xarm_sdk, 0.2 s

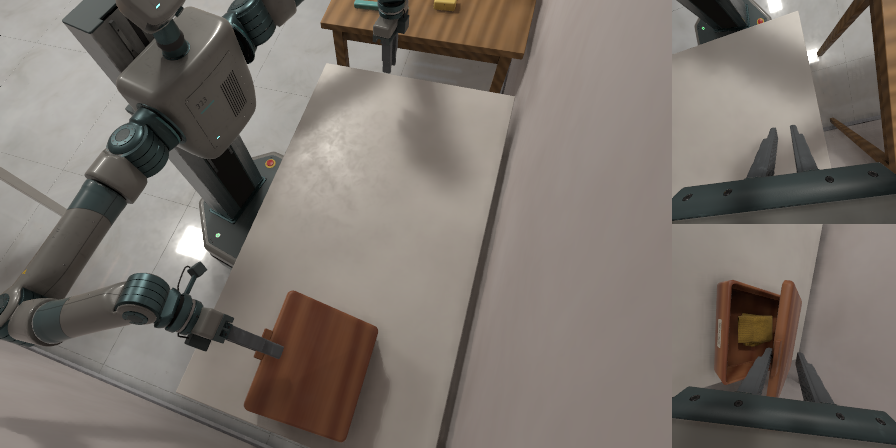R 604 -462 214, 71 15 -69, 68 14 72, 45. L 434 368 135, 1 -7 -100, -9 99 -7, 24. Base. Camera 858 -447 1042, -30 31 -90, 85 51 -11
right.set_servo_cartesian([604.0, -462.5, 213.7, 133.8, 0.1, 101.8])
right.set_gripper_position(296)
left.set_servo_cartesian([433.9, 367.6, 134.6, -176.2, 0.0, -175.0])
left.set_gripper_position(159)
base.move(0.0, 0.0, 0.0)

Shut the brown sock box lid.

right.set_servo_cartesian([596.0, -464.6, 202.5, 132.9, -0.3, 101.8])
right.set_gripper_position(295)
left.set_servo_cartesian([433.8, 367.7, 134.6, -176.2, 0.0, -175.0])
base.move(0.0, 0.1, 0.0)
